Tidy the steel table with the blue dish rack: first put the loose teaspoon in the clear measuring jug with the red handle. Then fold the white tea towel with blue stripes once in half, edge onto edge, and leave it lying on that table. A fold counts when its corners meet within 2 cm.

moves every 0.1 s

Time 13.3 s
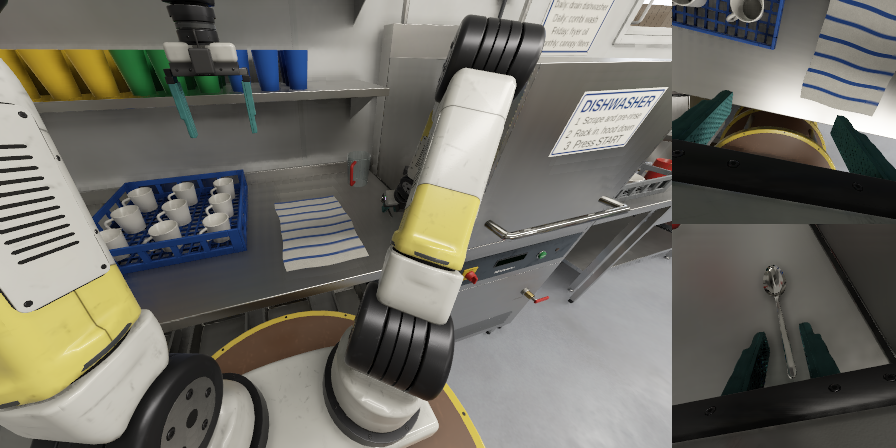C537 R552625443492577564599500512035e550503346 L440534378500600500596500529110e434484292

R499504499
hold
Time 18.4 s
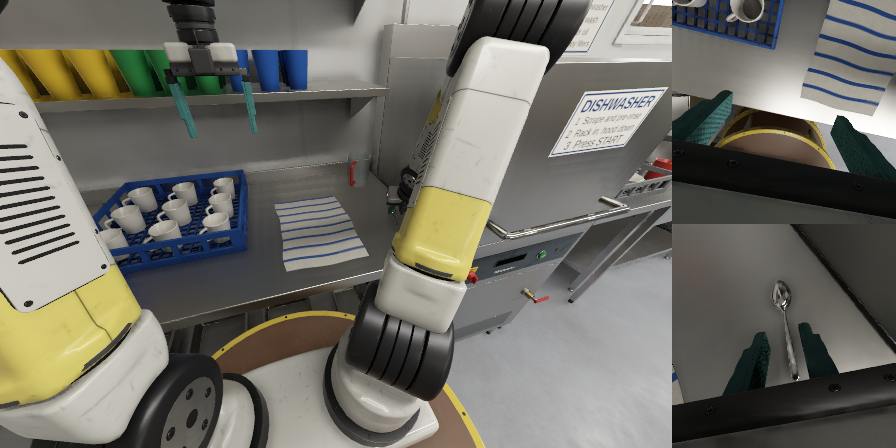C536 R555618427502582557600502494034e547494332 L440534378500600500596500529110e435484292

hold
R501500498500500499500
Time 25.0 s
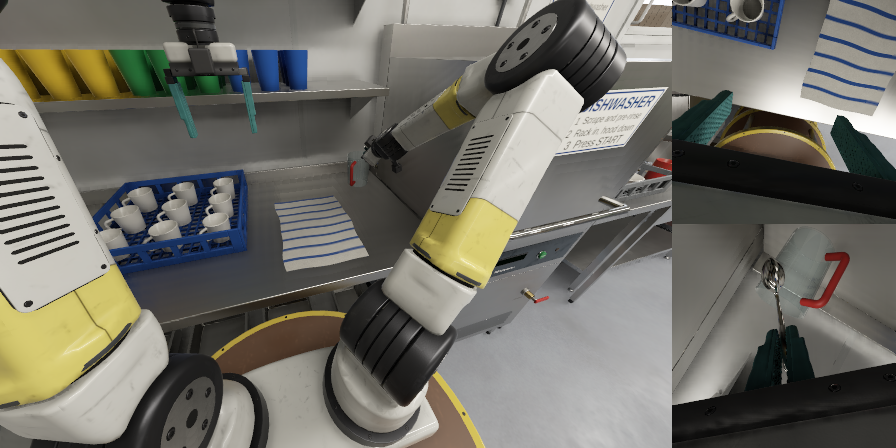C537 R529575468487541590434564461008e565503335 L440534378500600500596500529110e434484292

R495488510502511514500
R495488511502512515500
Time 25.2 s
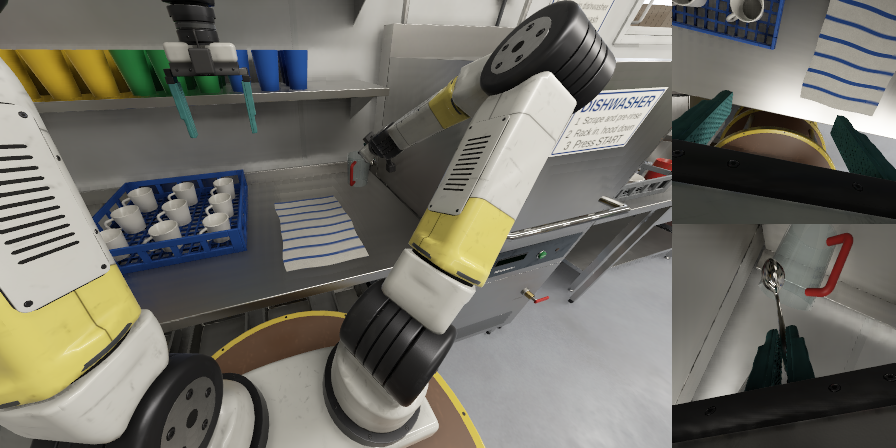C537 R528573471490539592424556468008e565503336 L440534378500600500596500529110e434484292

R495487511502512515500
R495488510502512514500
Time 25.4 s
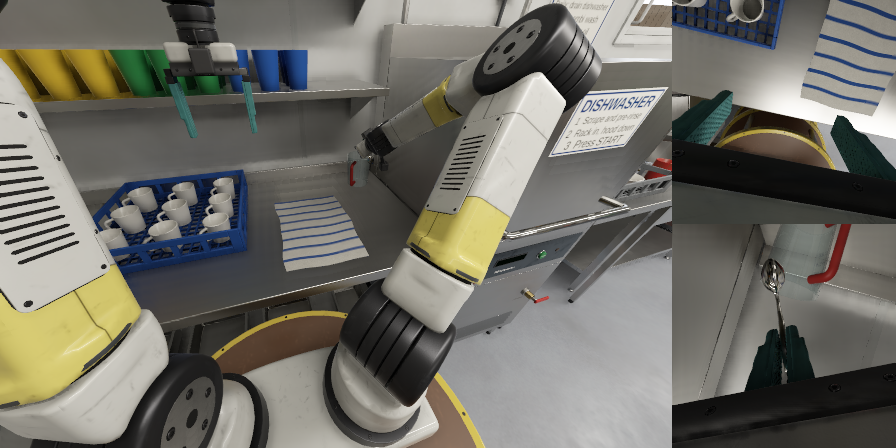C537 R527571474494537593415547476008e563504338 L440534378500600500596500529110e434484292

R495488510502512514500
R494489510503511515500
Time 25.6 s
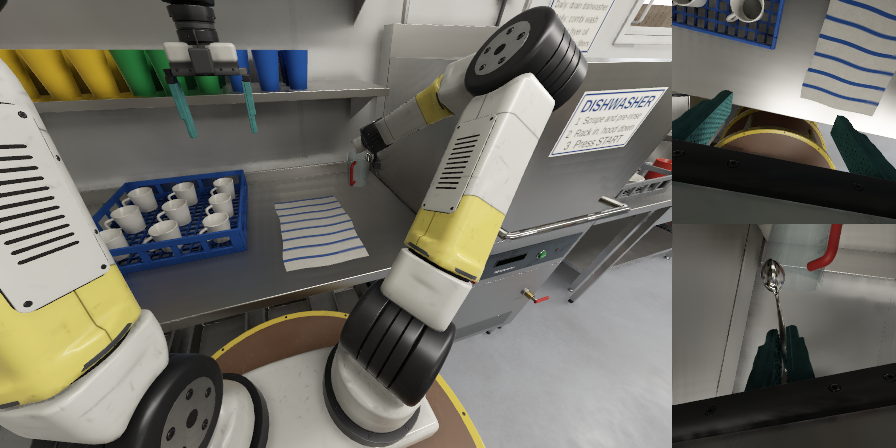C537 R526568476499535594409538485008e561504340 L440534378500600500596500529110e434484292

R494488510503511515500e498509514
R495488511502512515500e496508514
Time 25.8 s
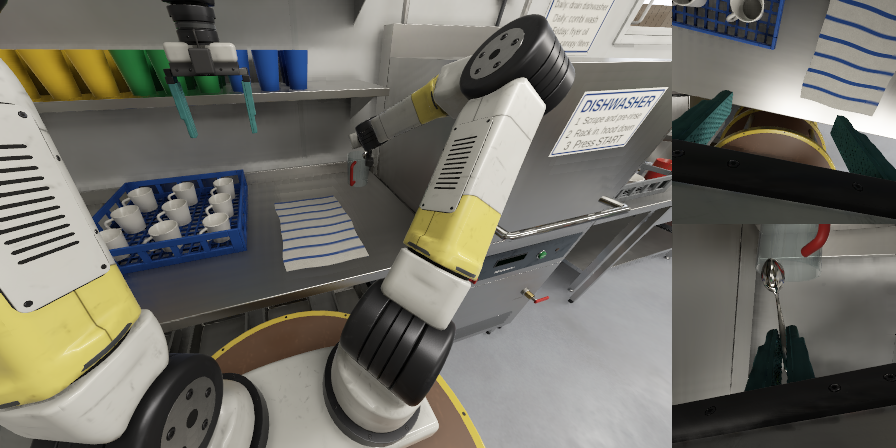C537 R525566479503533594404527494008e561506343 L440534378500600500596500529110e434484292

R495488511502512515500e494508515
R494489513502511514500
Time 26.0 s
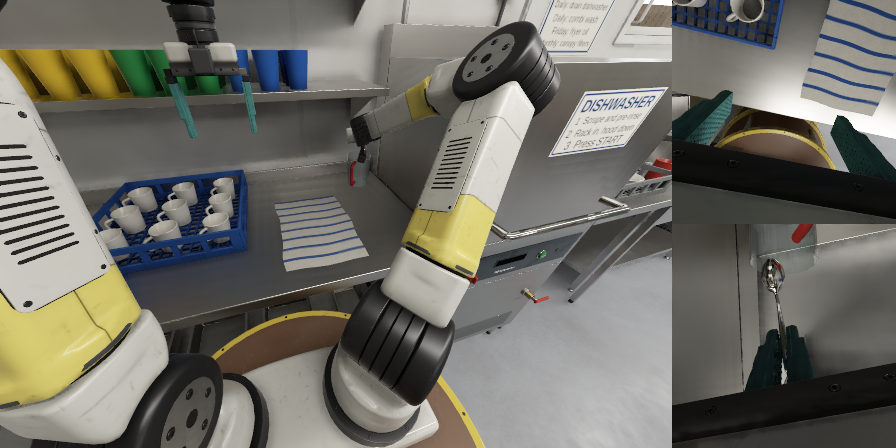C537 R524564482508533594401515503008e560507346 L440534378500600500596500529110e434484292

R496490517502511514500
R499495527502509511500
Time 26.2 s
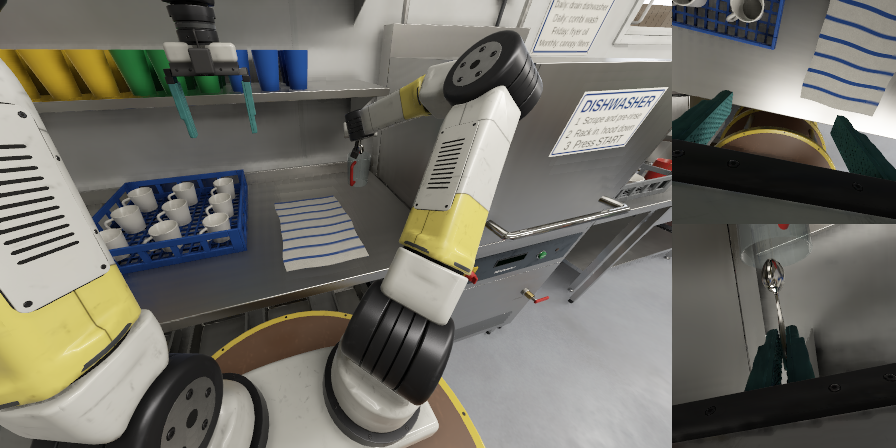C537 R523562487512533594401505511008e558509349 L440534378500600500596500529110e435484292

R502502535501506508500
R503517532498503505500e495529531
